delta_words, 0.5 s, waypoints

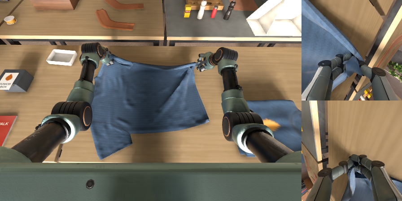R 287 622 609, -16 78 60, 24 62 -75, 0, tips 0 -4 141, 12 6 144, -12 9 145. L -244 614 647, 6 77 64, -27 -60 75, 0, tips 0 5 142, 12 -8 145, -12 -7 145. Base. Head 0 60. Camera 1470, 0 87 49, 100 0 0

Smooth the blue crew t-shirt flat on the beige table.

R right 5 up 25 away 33 tipaway 2 cw 2t500516491i500485493m500483492 L up 5 away 3t500483490i500516492m500515493 B500500500 E500500
